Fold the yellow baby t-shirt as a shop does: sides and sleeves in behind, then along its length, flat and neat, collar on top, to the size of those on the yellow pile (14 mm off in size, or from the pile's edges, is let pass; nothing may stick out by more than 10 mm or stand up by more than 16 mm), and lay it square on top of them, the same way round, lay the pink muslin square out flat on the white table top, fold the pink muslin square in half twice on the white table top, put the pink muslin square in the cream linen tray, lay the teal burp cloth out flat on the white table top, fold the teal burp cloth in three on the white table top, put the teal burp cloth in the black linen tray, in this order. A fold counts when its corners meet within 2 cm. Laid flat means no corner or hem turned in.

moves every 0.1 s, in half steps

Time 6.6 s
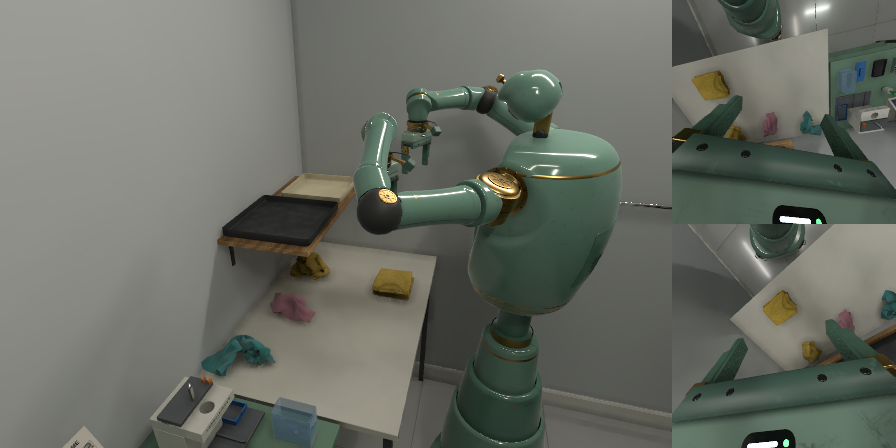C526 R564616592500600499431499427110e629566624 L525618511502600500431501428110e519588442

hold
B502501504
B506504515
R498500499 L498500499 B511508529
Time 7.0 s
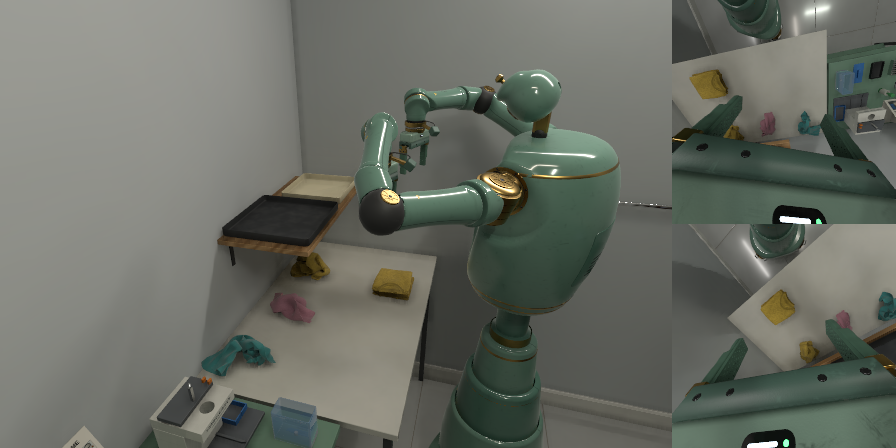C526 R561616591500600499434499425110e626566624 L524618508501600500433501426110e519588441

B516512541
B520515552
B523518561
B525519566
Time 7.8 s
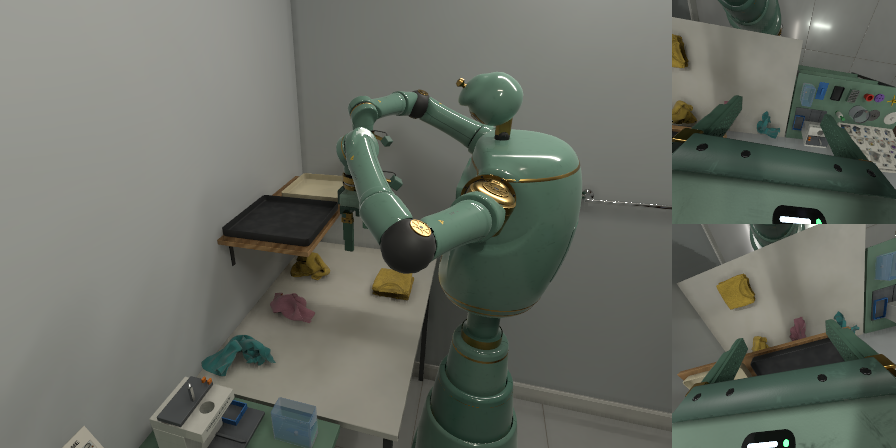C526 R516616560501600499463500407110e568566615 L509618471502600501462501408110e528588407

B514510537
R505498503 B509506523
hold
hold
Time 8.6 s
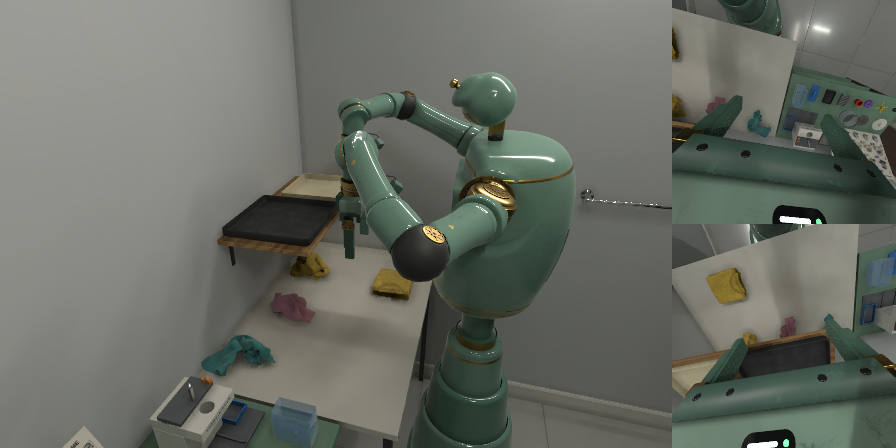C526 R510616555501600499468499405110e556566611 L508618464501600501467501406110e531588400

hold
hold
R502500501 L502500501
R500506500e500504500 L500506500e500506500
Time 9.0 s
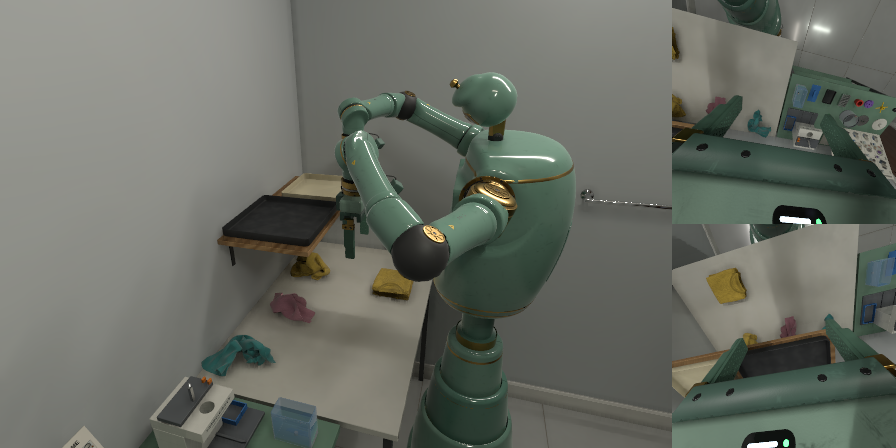C526 R511616555501600499468499405110e556566611 L508618465501600501467501406110e531588400

R500516500e501510498 L500516500e500516500
R500528500e501520498 L500528500e500526500
R500536500e500530500 L500536500e498536499
R500546500e499538502 L500544500e498542499
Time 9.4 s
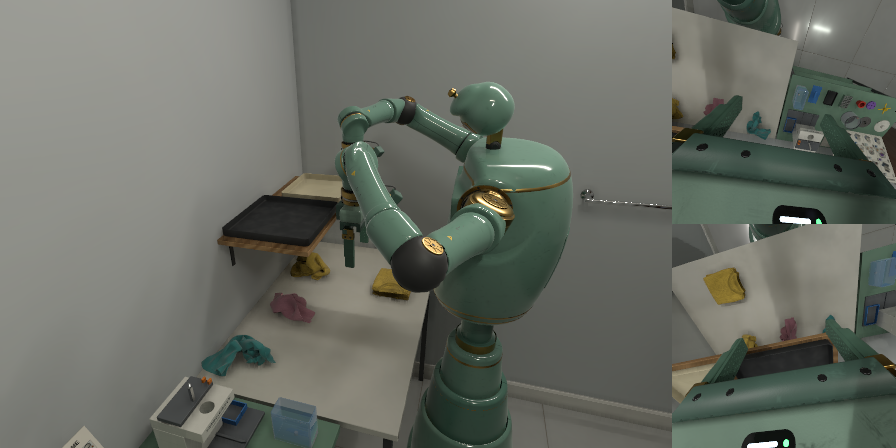C526 R510622555501600499468499405110e556570611 L508624465501600501467501406110e531593400

R500554500e496544502 L500554500e499546497
R500554500e495546504 L500554500e499546497
R502546501e495542504 L500548500e498542499
R502538501e498536503 L502538501e498536499
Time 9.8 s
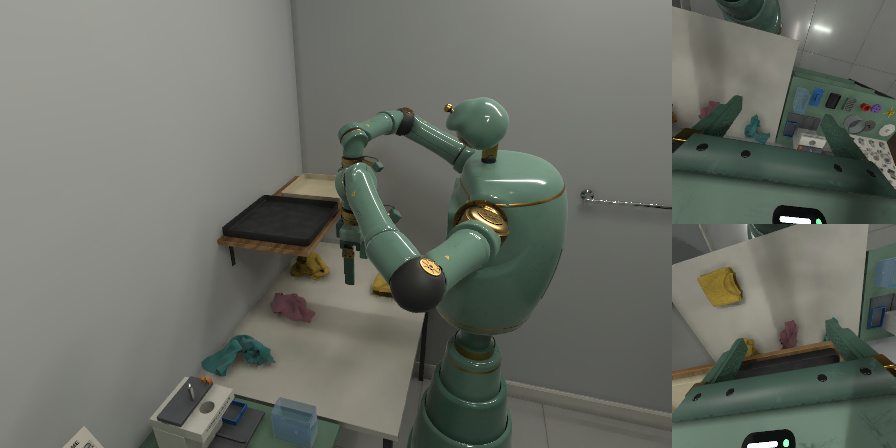C526 R510633555501600499468499405110e555580611 L508635465501600501467501406110e531603399

R502538501e496538502 L502538501e498536499
R500542500e495540504 L500542500e498538499
R500538500e496536502 L500538500e498536499
R500538500e496538502 L500538500e498536499
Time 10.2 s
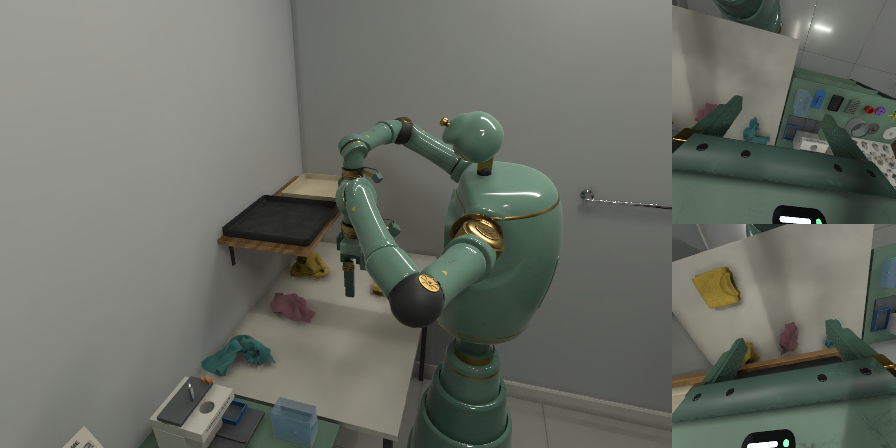C526 R510643555501600499468499405110e554588612 L507645465501600501467501406110e531611399

R502546501e492544505 L503546499e498540499
R502542501e492540505 L503540499e498536499
R500532500e496532502 L500532500e498530499
R501536498e493536503 L500538500e500534500
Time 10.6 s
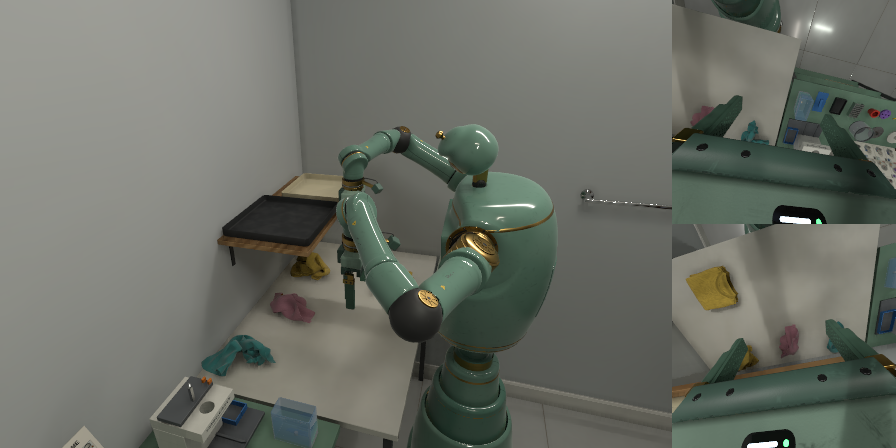C526 R510650555501600499468499405110e553596613 L508652465501600501467501406110e531618399

R501540498e492540505 L500540500e498534499
R500536500e493536503 L500536500e498530499
R500534500e495534504 L502534501e498530499
R502536501e492536505 L503536499e499534502
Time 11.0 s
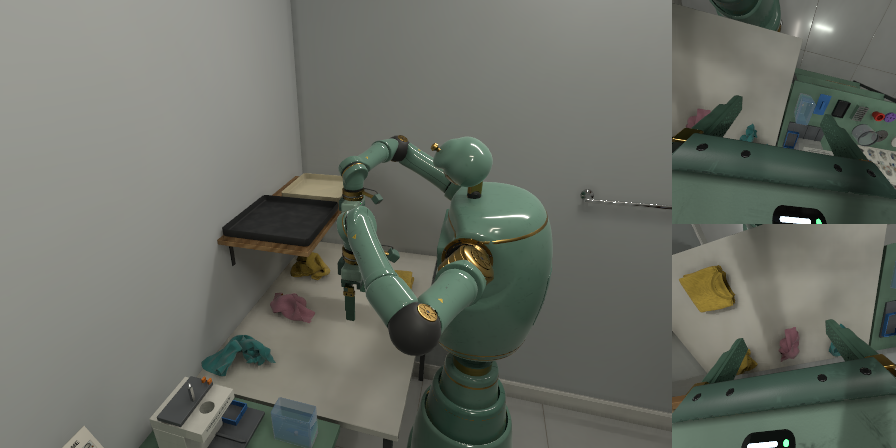C526 R510659555501600499468499405110e552604614 L508661465501600501467501406110e531626398

R502536501e492536505 L501534498e500530500
R502534501e492534505 L500534500e501528498
R503532499e493532503 L502532501e500528500
R503534499e492536505 L503534499e500530500
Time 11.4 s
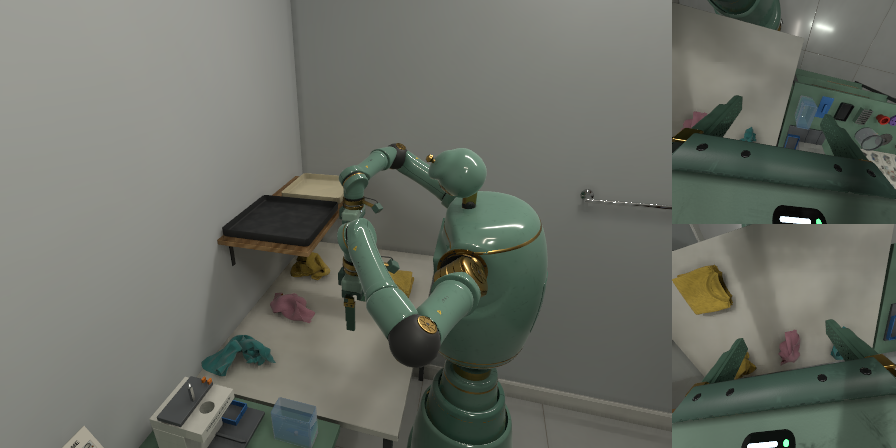C526 R510667555501600499468499405110e550611615 L508669465501600501467501406110e531632398

R503532499e492534505 L503532499e501530498
R501522498e495526504 L503524499e500524500
R503510499e499514502 L503512499e502514501
hold
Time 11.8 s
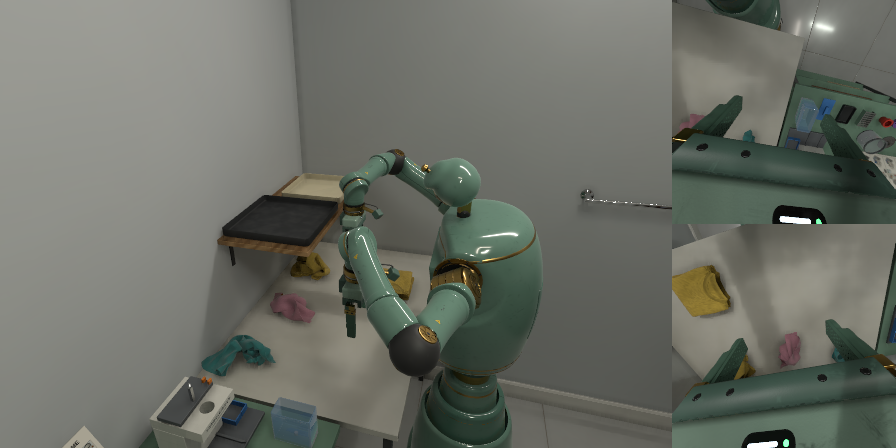C526 R511671555501600499468499405110e549617616 L508673465501600501467501406110e531637398

hold
hold
hold
L500500500
R501506506
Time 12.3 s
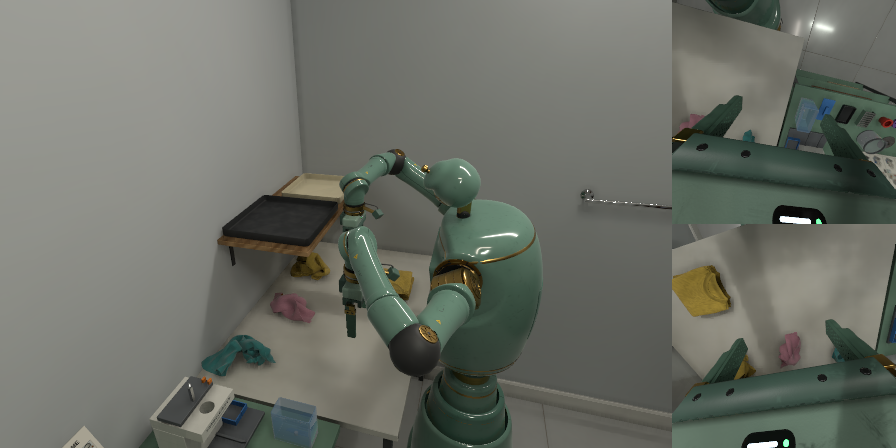C526 R511671555501600499468499405110e549617616 L508673465501600501467501406110e531637398

R504518519502502504500
R506530535503504507500
R508538543503504507500
R509544549503504507500
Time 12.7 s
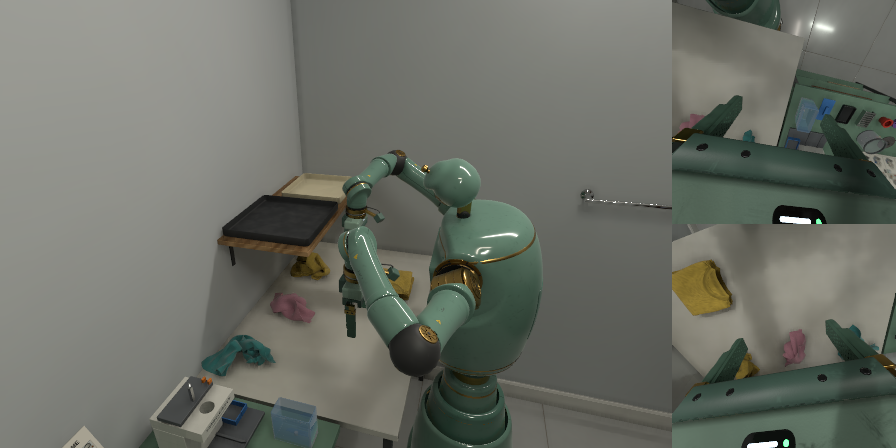C526 R512677561497600501466500406110e552619621 L508673465501600501467501406110e531637398

R510548551505504508500
R511552557506504509500
R513554561505504510500
R512554563505506510500
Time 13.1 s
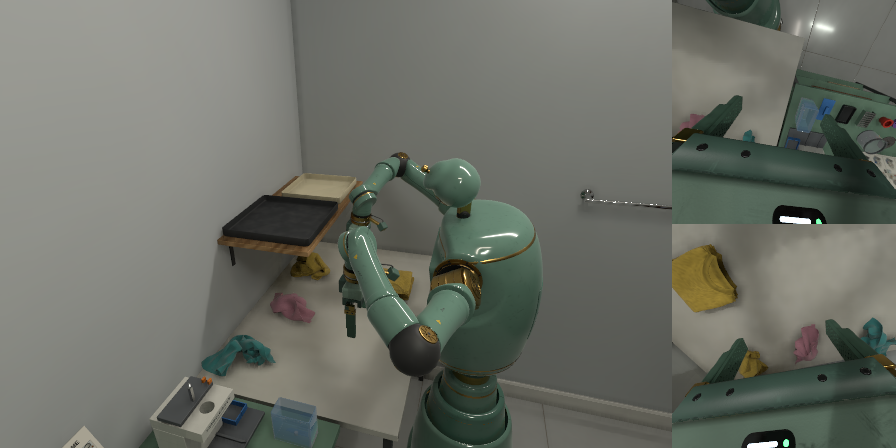C526 R514688573491599504463501407110e557625631 L508673465501600501467501406110e531637398

R509552563505506510500
R509554563505506510500
R509554563505506510500
R509552563506506509500
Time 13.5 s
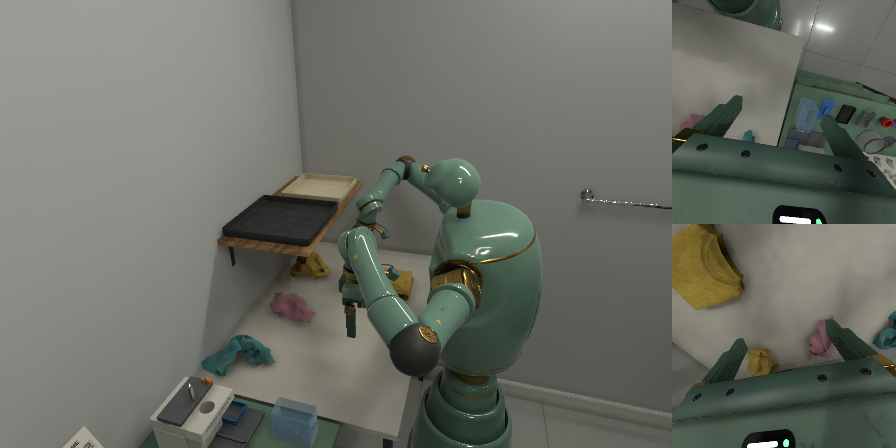C526 R516700587483598508459501409110e565631640 L508673465501600501467501406110e531637398

R506548561506506509500
R503544559505506510497
R496542557507506512500
R490542560507504512496
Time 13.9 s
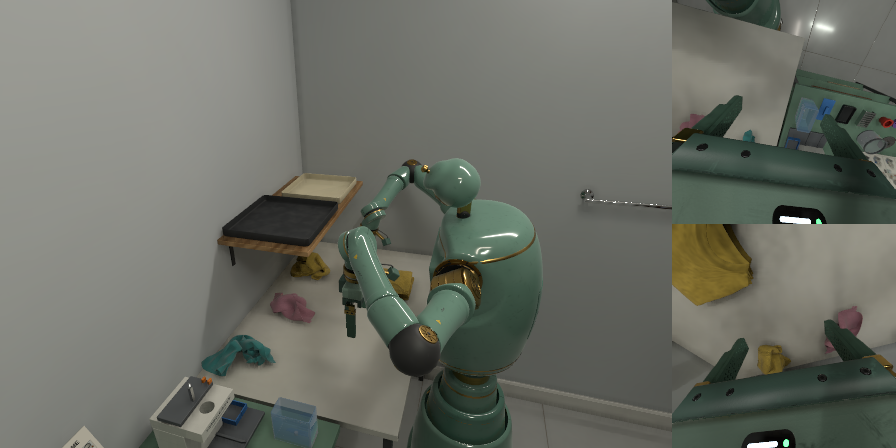C526 R516710599477596513455501411107e572637646 L508673465501600501467501406110e531637398

R482542565507506512500
R476542570506506513497
R471542571507506514500
R467542569507506514497
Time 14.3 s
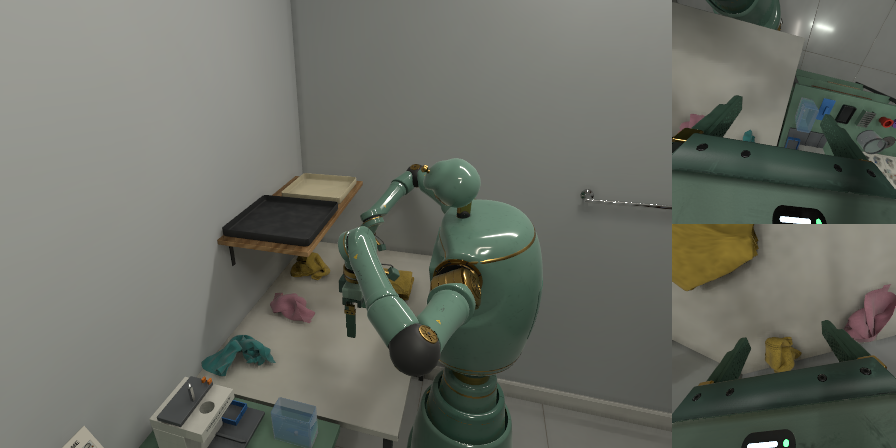C526 R511719614469593518451501413100e577643650 L508673465501600501467501406110e531637398

R464538567506506513500
R466534564506506513496
R469530559507506512500
R473526549505506510497
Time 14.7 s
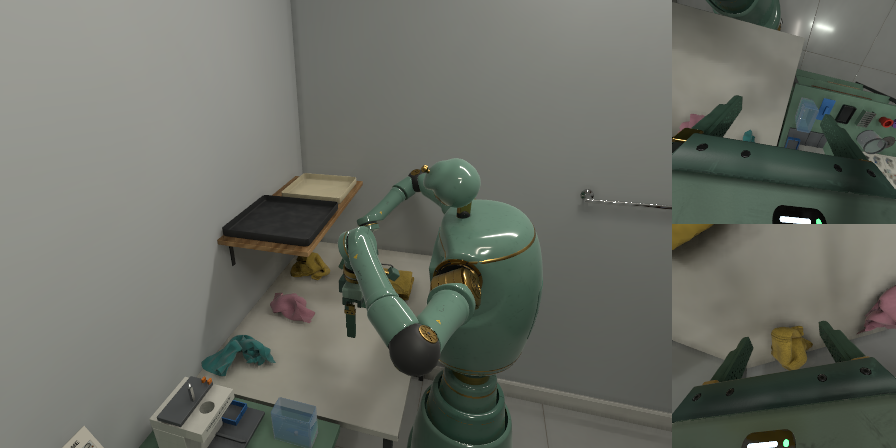C526 R505726626463590523448500415093e579649652 L508673465501600501467501406110e531637398

R477520540505504508500
R484512528
R492506512501500503500
R499500502
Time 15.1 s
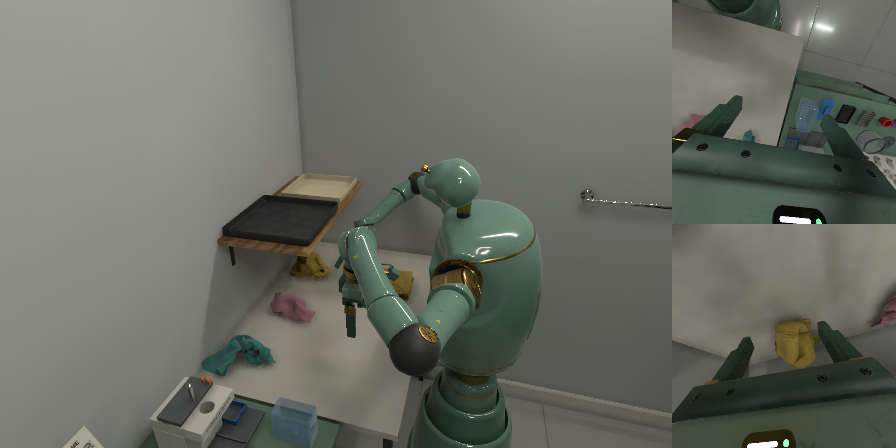C526 R500730634459588526446500416090e579651652 L508673465501600501467501406110e531637398

hold
hold
hold
R491504506498500503500
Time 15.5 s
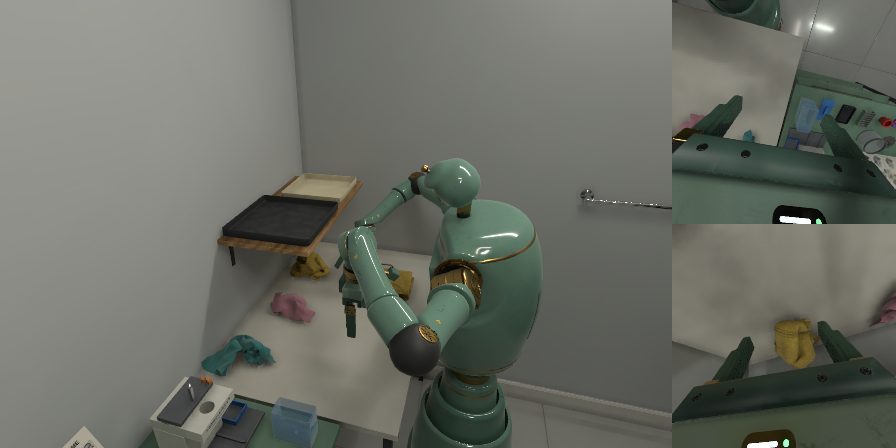C526 R500730634459587526446499416090e580652652 L508673465501600501467501406110e531637398

R482510517495502504495
R477514525492502505500
R471514526491500506500
R470516528490500508500
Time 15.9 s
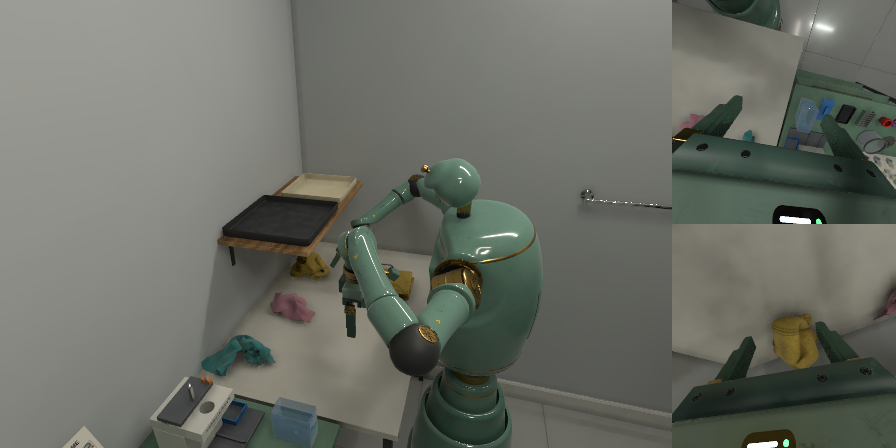C526 R495734639456587521445493417085e579654652 L508673465501600501467501406110e531637398

R469518530490500508500
R468518527492500509500
R469518525493500507500
R473518520494500506500
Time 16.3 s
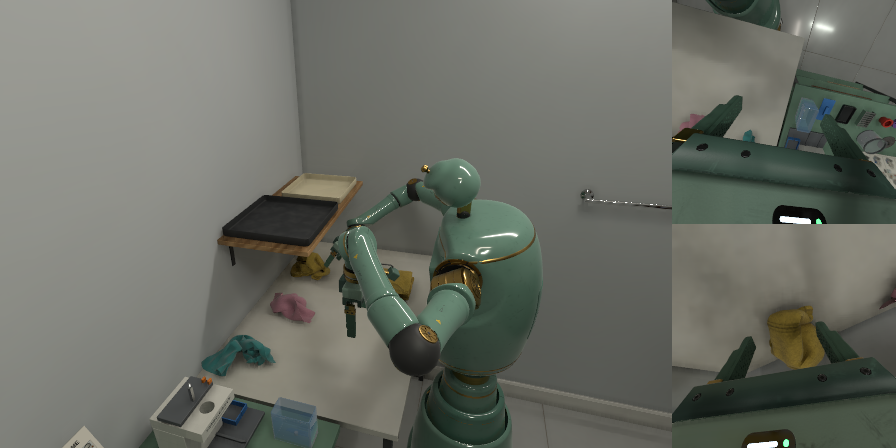C526 R488738645451586516446485417085e578658651 L508673465501600501467501406110e531637398

R477518516
R482516510499500502500
R485518505
R488518504
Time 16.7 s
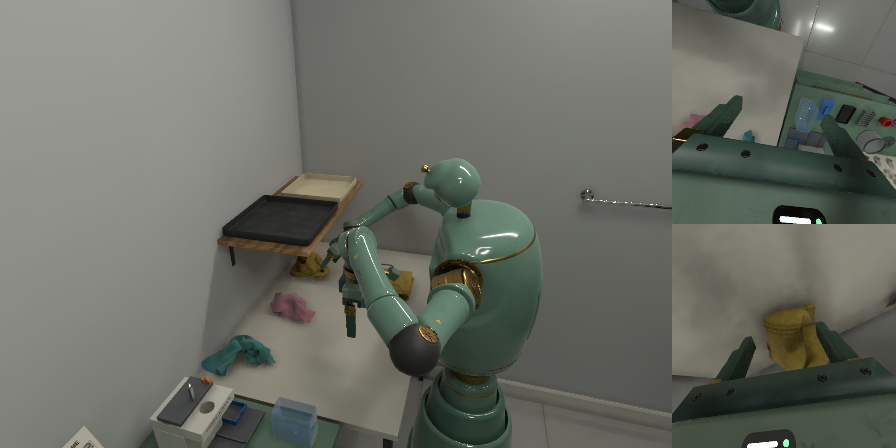C526 R484742647450586515446483418085e575661649 L508673465501600501467501406110e531637398

R488520504
R488520504
R489520502
R492520502
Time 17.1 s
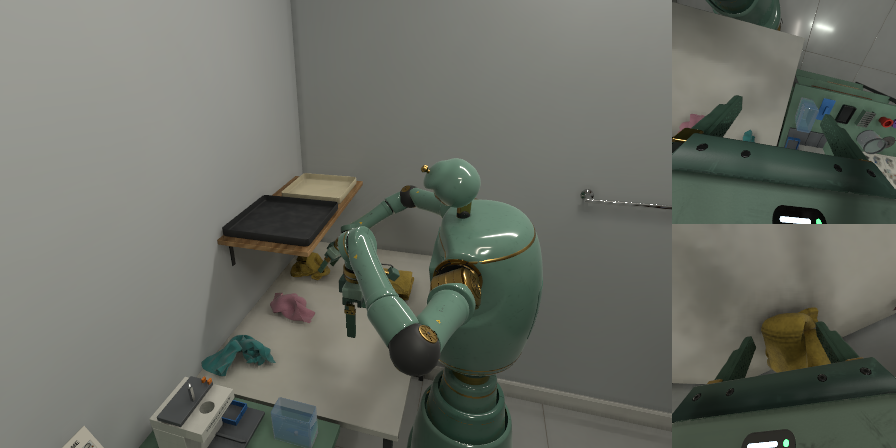C526 R481747647450586515446483418085e571664647 L508673465501600501467501406110e531637398

R493516503
R494512501
R496508502
R499504502
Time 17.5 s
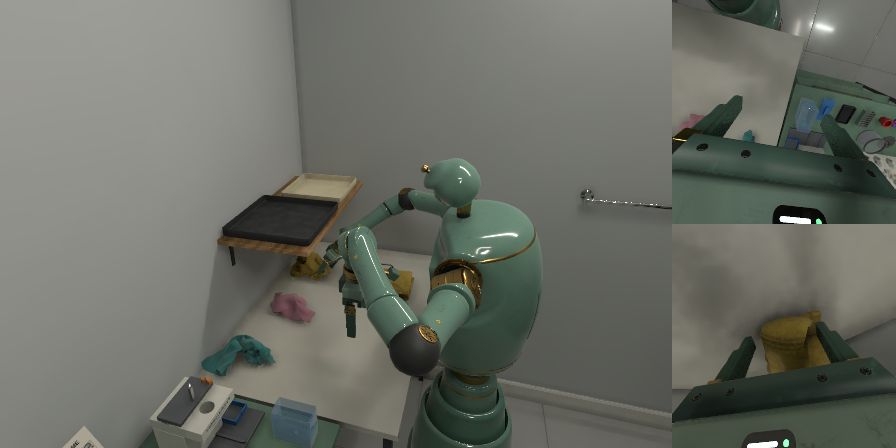C526 R480749648450586515446483418085e570666646 L508673465501600501467501406110e531637398

hold
hold
R500498500
hold
hold
hold
R500498500
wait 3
R501498498500500500488
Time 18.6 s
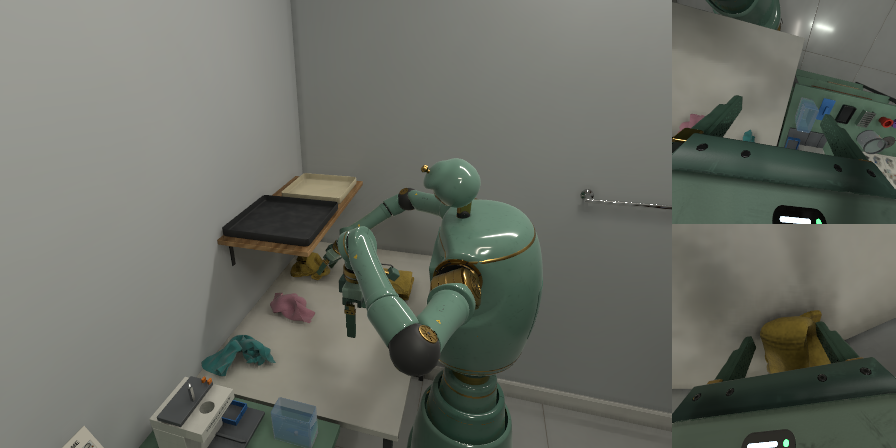C526 R480749648450585515446483418085e569666646 L508673465501600501467501406110e531637398

hold
hold
hold
R500500500500500500488
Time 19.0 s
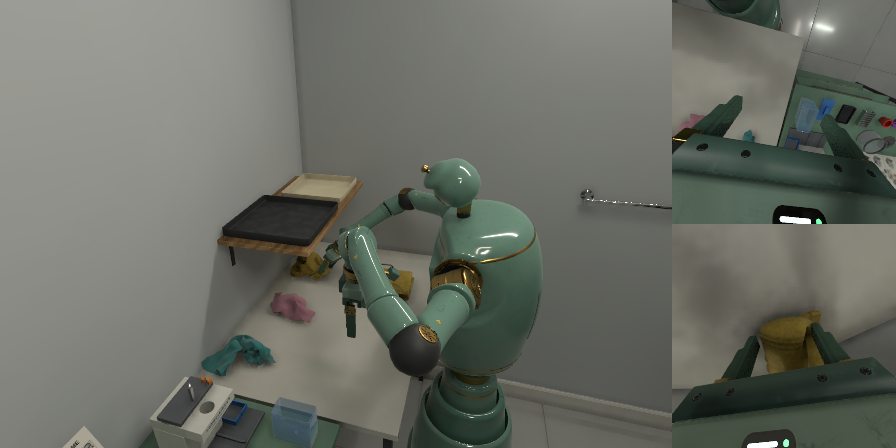C526 R480749648450585515446483418073e569666646 L508673465501600501467501406110e531637398

hold
hold
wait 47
R502498501500500500490
R502498501500500500490
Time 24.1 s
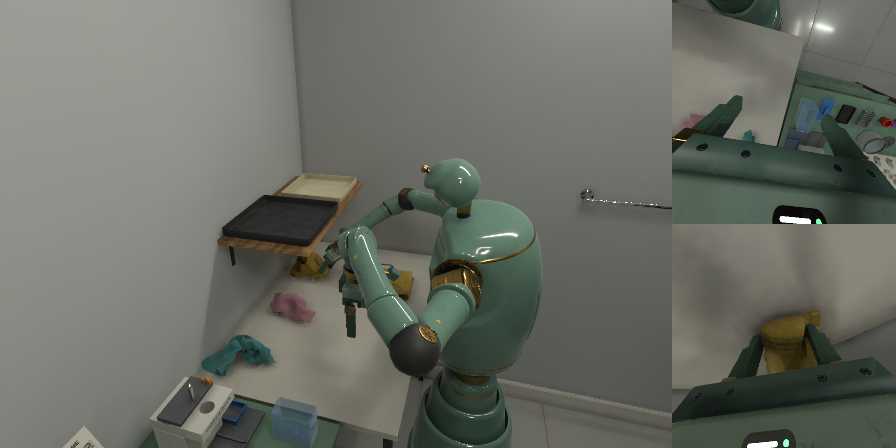C526 R480749648450586515446483418052e569666646 L508673465501600501467501406110e531637398

R500498500500500500494
hold
hold
hold
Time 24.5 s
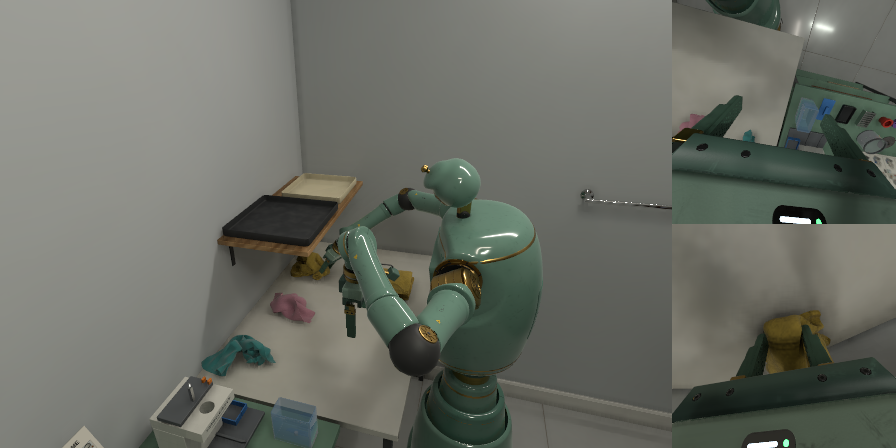C526 R480749648450586515446483418046e569666646 L508673465501600501467501406110e531637398

R501500498500500500490
hold
hold
R502498501
R502498501500500500490
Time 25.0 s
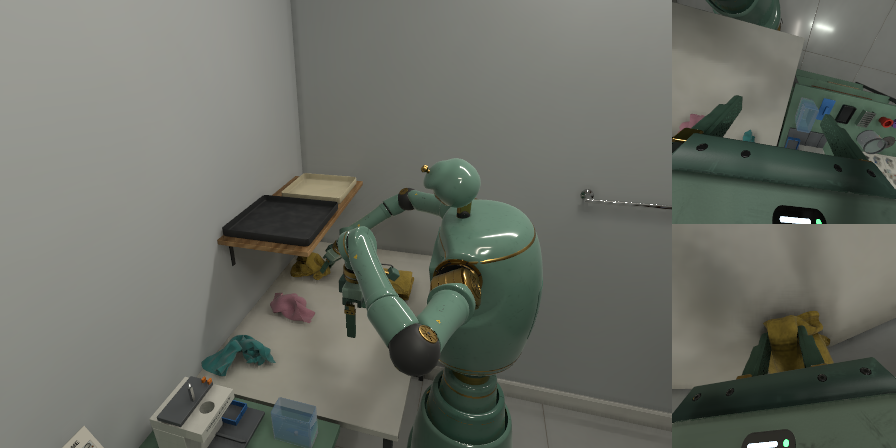C526 R480749648451586515446483418036e569666646 L508673465501600501467501406110e531637398

R500498500500500500490
R500500500500500500497
hold
hold
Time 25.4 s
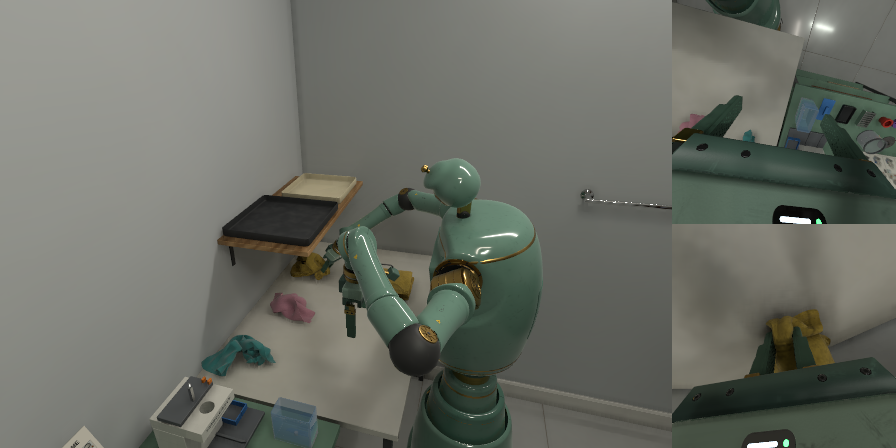C526 R480749648451586515446483418024e569666646 L508673465501600501467501406110e531637398

hold
R500498500499500502490
R500498500499500502490
R503498499500500500497
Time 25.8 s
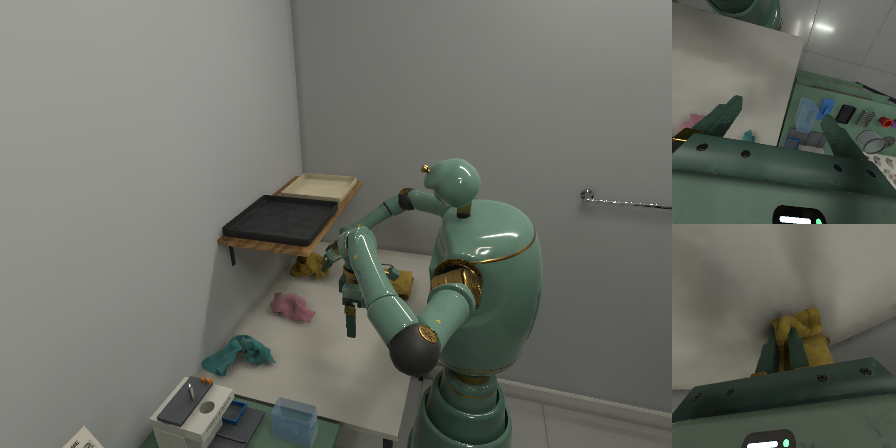C526 R480749648450585515446482418014e570666646 L508673465501600501467501406110e531637398

hold
R500500500
hold
R500498500500500500494
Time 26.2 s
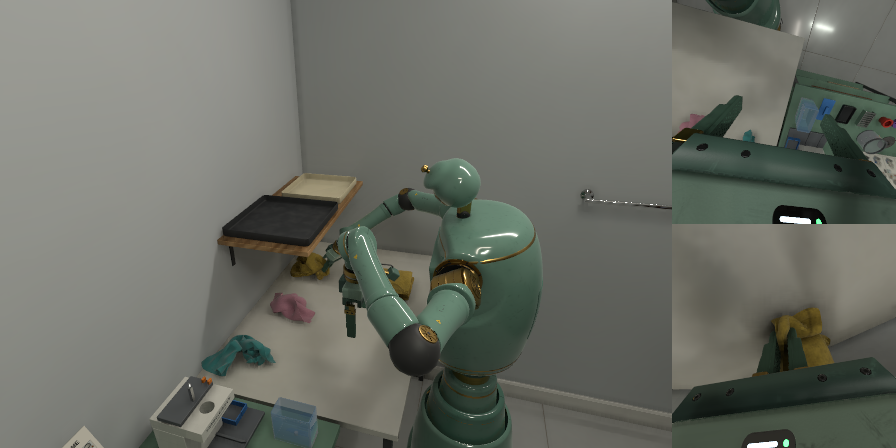C526 R480749648450586515446483418006e569666646 L508673465501600501467501406110e531637398

R500498500500500500494
hold
hold
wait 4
R507490493503498499500
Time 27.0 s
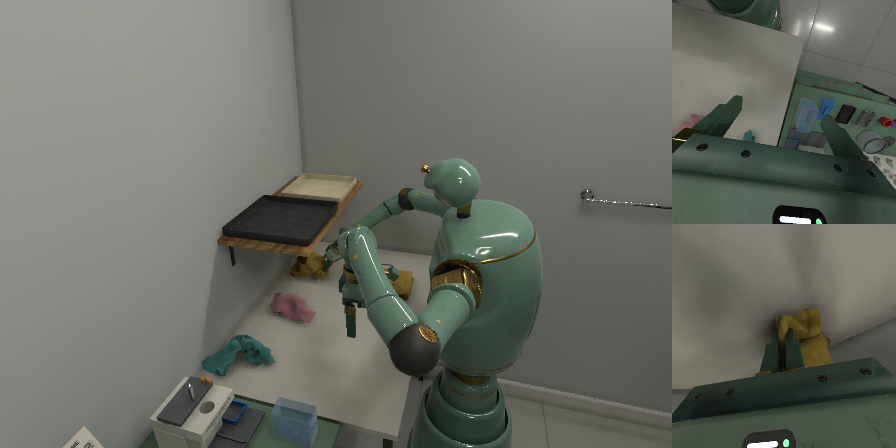C526 R480749648450586515446483418006e569666646 L508673465501600501467501406110e531637398

R514480485506498499500
R519472481507496500500
R521470478508494498500
R523466475508494498500
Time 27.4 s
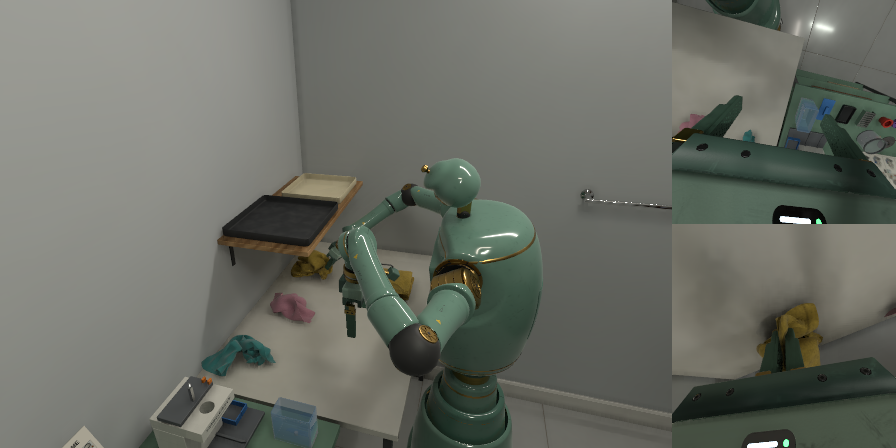C526 R484743643450585518449488415006e572662648 L508673465501600501467501406110e531637398

R524464470508496498500
R525462469509494497500
R526460467509494497500
R526460467509494497500e507468504
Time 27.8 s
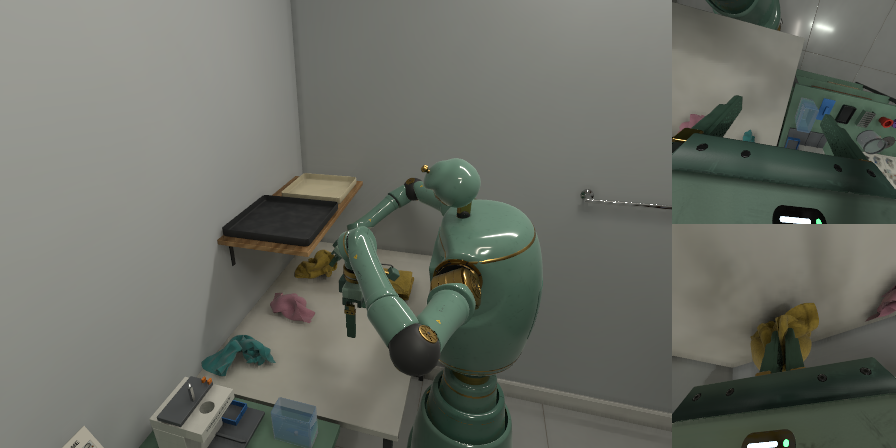C526 R489736638451585521452494413006e575657650 L508673465501600501467501406110e531637398

R527460465507494497500
R528460461505494496500
R529460455502492497500
R531458449499492497500
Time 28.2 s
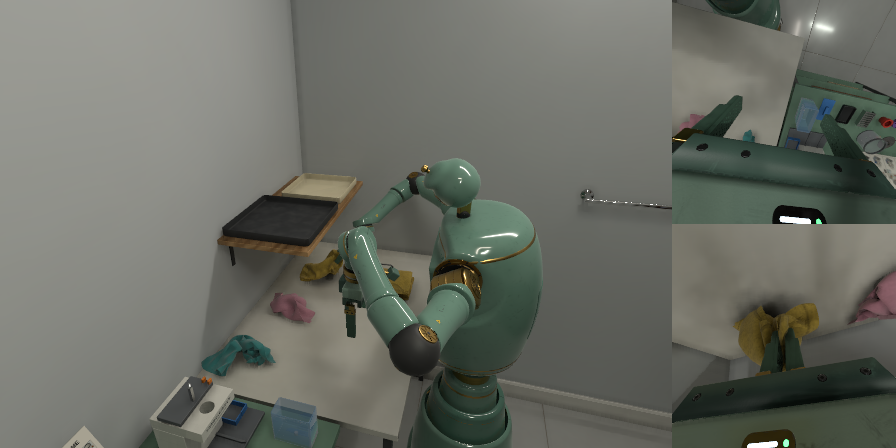C526 R496726628451585521457498410006e577651651 L508673465501600501467501406110e531637398

R532456442499492497500
R530456439500490496500
R530454436500490496490
R529454433500492496500
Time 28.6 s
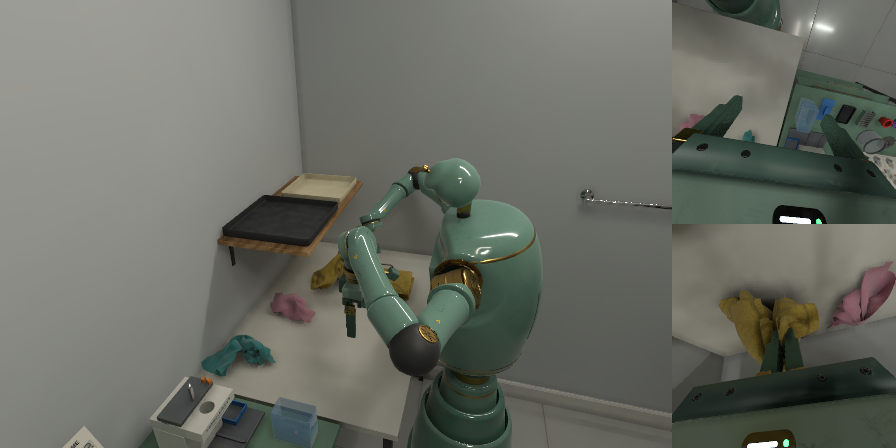C526 R501718617452586519462499408005e578646651 L508673465501600501467501406110e531637398

R529452433499492497500
R526452434499492497500
R524450437499492497500
R519450441499492497500
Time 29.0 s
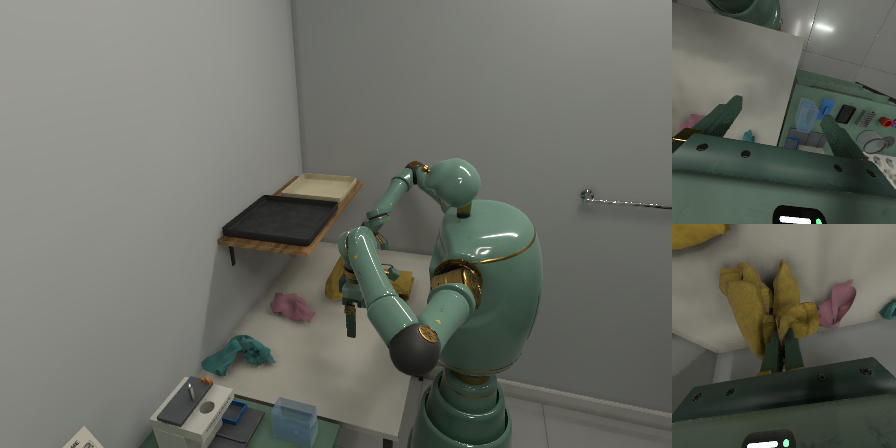C526 R508706601452586516467499405005e575639648 L508673465501600501467501406110e531637398

R517448444499494497500
R515446448500496496500
R512446453499498494500
R510442454
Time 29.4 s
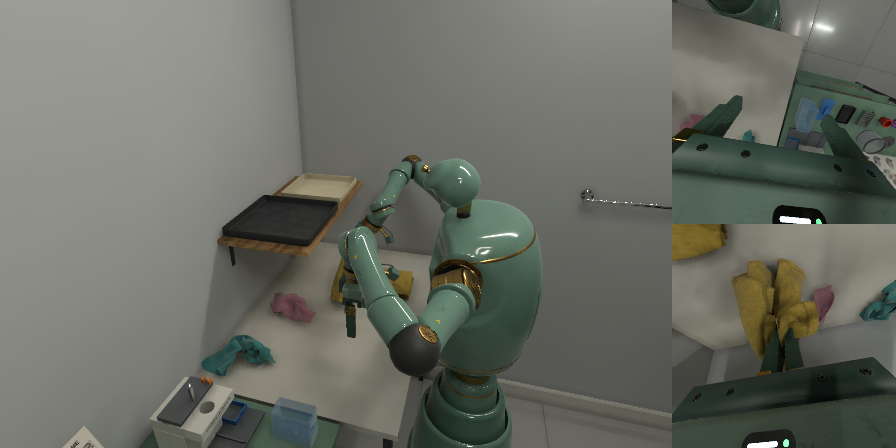C526 R510695591454588514469500405005e571631644 L508673465501600501467501406110e531637398

R510436454498500496500
R509432456
R507430457499500497500
R507430457499500497500
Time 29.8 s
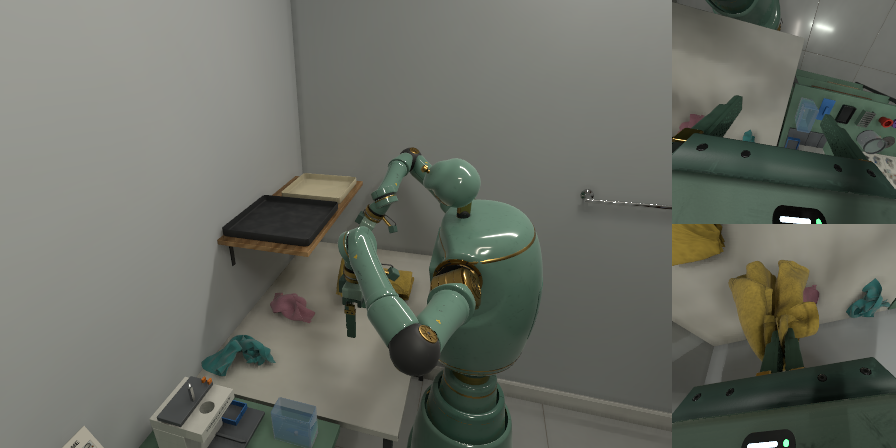C526 R512681581456589514469499405005e568622638 L508673465501600501467501406110e531637398

R507430457498498496500
R507430459499498497500
R506432461499500497500
R505432463499500497500
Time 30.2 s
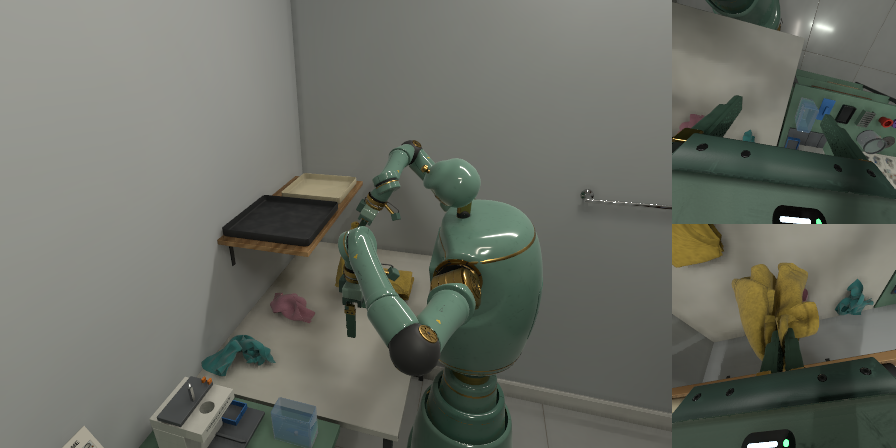C526 R513666573458590513469499405005e567613632 L508673465501600501467501406110e531637398

R503436466
R503442469499500497500
R504446472
R505450474
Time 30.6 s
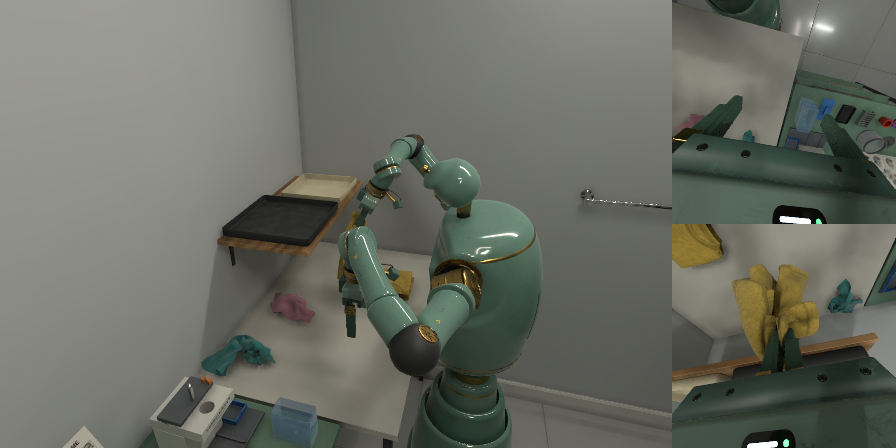C526 R514654566460591513469499405005e566606625 L508673465501600501467501406110e531637398

R504456476
R503464481498498499500
R503472485
R503484492
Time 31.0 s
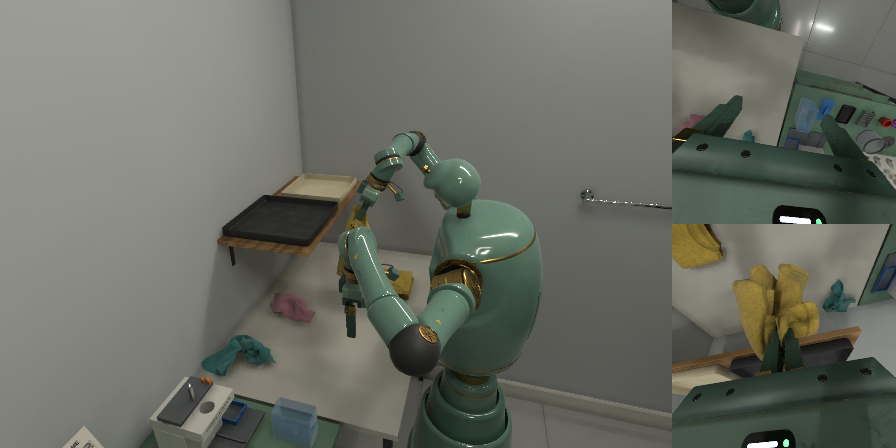C526 R515647562460591512469499405005e567602621 L508673465501600501467501406110e531637398

hold
hold
R500500500
hold
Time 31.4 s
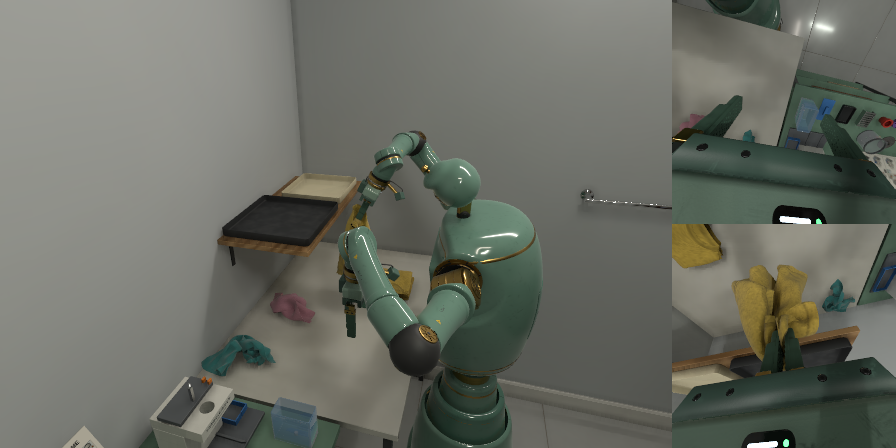C526 R515646562460591512469499405005e567602621 L508673465501600501467501406110e531637398

hold
hold
hold
hold
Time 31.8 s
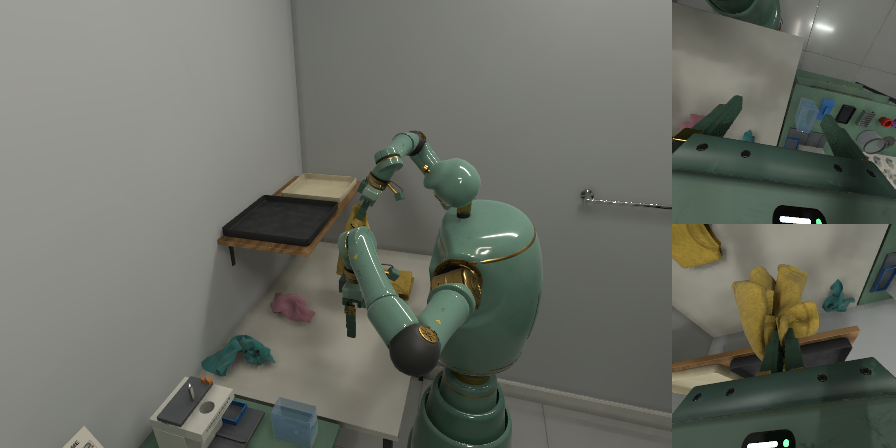C526 R515646562460591512469499405005e567602621 L508673465501600501467501406110e531637398

hold
hold
hold
hold
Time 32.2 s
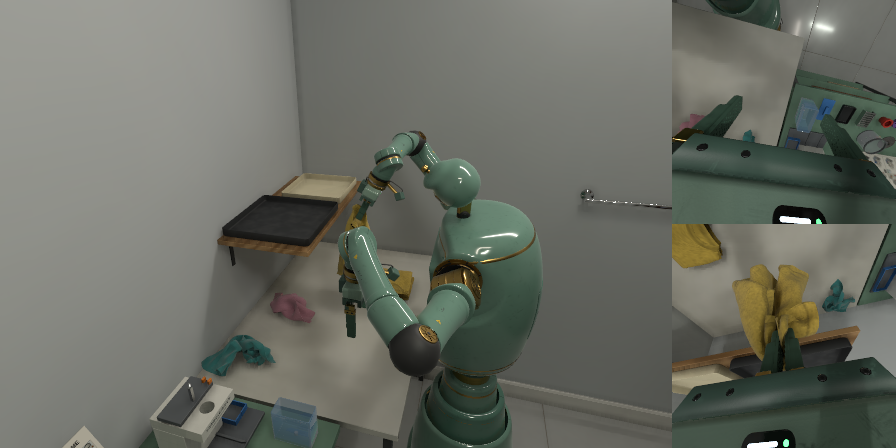C526 R515646562460591512469499405005e567602621 L508673465501600501467501406110e531637398

hold
hold
hold
hold
